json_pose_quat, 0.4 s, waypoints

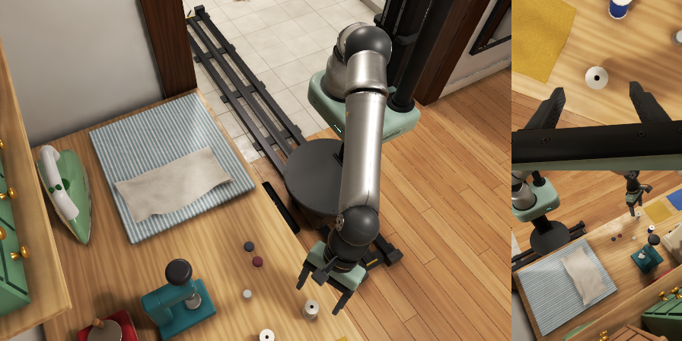R 520 551 72, 34 16 -93, 42 -91 0, 80. Camera 753 709 916, -26 -50 -82, -88 48 -1
{"arm": {"position": [0.520, 0.551, 0.072], "rotation": [0.041, -0.958, -0.211, -0.189], "gripper": 0.080}}

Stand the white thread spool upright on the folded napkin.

{"arm": {"position": [0.540, 0.558, 0.030], "rotation": [0.041, -0.958, -0.211, -0.188], "gripper": 0.062}}
